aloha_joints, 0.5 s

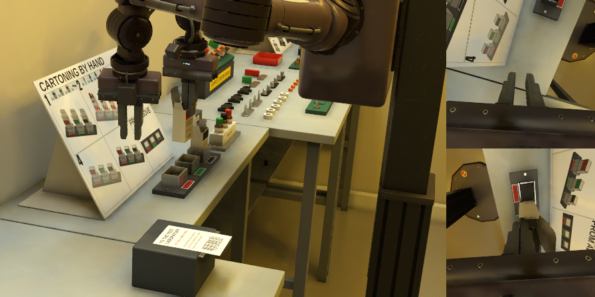R joints 120 -2 -109 103 -64 25 107, 368 77 178, -1 -1 -100, 100 -3 -1, 0. L joints 120 74 -116 119 -81 14 57, 411 300 185, 4 -17 -98, -97 -23 0, 15. Torso joints 782. Base. Camera -101 1540 612, 24 -92 -32, -96 -27 6
[2.103, 1.297, -2.019, 2.070, -1.415, 0.247, 0.999, 0.14, 2.086, -0.034, -1.909, 1.790, -1.121, 0.434, 1.863, 0.00, 0.782, 0.000, 0.000, 0.000]

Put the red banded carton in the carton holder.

[2.104, 1.296, -2.019, 2.072, -1.415, 0.247, 1.001, 0.14, 1.975, -0.135, -1.984, 1.691, -1.062, 0.340, 1.820, 0.00, 0.782, 0.000, 0.000, 0.000]
